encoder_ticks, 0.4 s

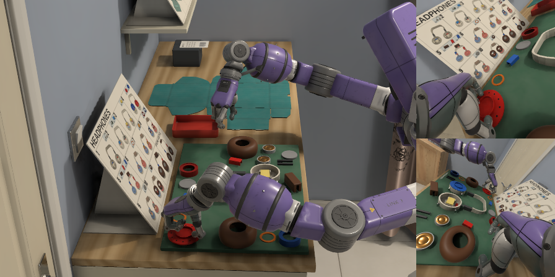R joints 123 38 -62 54 102 -90 -49, 633 -231 93, -1 0 -100, 38 93 0, 32, tips 15 14 108, 16 79 109, 6 44 74, -10 41 66. L joints 114 31 -60 53 74 -70 -9, 720 215 20, 0 0 -100, -89 45 0, 31, tips 15 -15 108, 16 -79 109, 7 -43 74, -10 -40 66. Torso joints 356. Base. Camera 537 1467 988, 8 -87 -48, -100 -8 -3
3444,2478,1343,2657,3214,1020,1491,32,15,14,108,16,79,109,6,44,74,-10,41,66,3349,2403,1364,2656,2895,1251,1941,31,15,-15,108,16,-79,109,7,-43,74,-10,-40,66,356,0,0,2048

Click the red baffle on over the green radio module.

3444,2477,1343,2657,3213,1020,1491,32,15,14,108,15,79,108,6,44,74,-10,41,66,3343,2405,1364,2659,2894,1255,1941,32,15,-14,108,16,-79,109,7,-43,74,-10,-40,65,356,0,0,2048
